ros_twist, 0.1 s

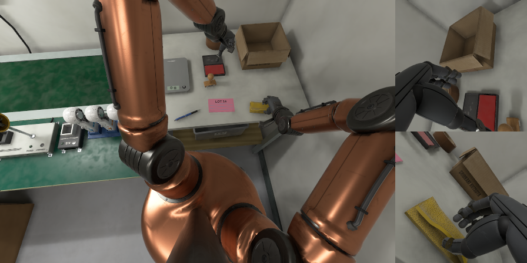R 527 38 836, 23 20 -95, 73 62 31, 27, tips 12 20 105, 18 59 105, 4 59 105, -11 60 102. L 512 294 1014, 0 0 -100, -100 0 0, 81, tips 13 10 103, 18 -89 104, 3 -89 105, -11 -90 102. Camera 24 36 1528, 28 23 -93, 63 -77 0

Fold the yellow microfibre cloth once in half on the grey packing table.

right_twist: {linear: {x: -0.038, y: -0.008, z: 0.106}, angular: {x: 0.00, y: 0.00, z: 0.00}}
right_gripper: {position: 0.035}
right_thumb: {thumb_x: -0.001, thumb_y: -0.011, thumb_z: 0.000}
right_index: {index_x: 0.000, index_y: 0.011, index_z: 0.000}
right_middle: {middle_x: 0.000, middle_y: 0.010, middle_z: 0.000}
right_ring: {ring_x: 0.000, ring_y: 0.013, ring_z: 0.000}
left_twist: {linear: {x: 0.000, y: 0.000, z: 0.000}, angular: {x: 0.00, y: 0.00, z: 0.00}}
left_gripper: {position: 0.081}
left_thumb: {thumb_x: 0.000, thumb_y: 0.000, thumb_z: 0.000}
left_index: {index_x: 0.000, index_y: 0.000, index_z: 0.000}
left_middle: {middle_x: 0.000, middle_y: 0.000, middle_z: 0.000}
left_ring: {ring_x: 0.000, ring_y: 0.000, ring_z: 0.000}
